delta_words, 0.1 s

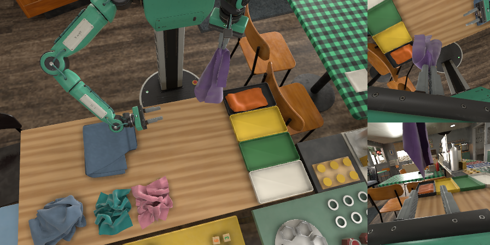R -83 1089 536, 97 -9 24, 24 -1 -97, 44. L 157 672 599, 0 100 0, -93 0 36, 3. Base. Camera 1293, 3 91 41, 100 -3 0

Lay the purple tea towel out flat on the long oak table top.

R right 14 up 3 away 6 cw 1 tipright 1 close 4 L right 0 tipaway 0 open 1 B500500500
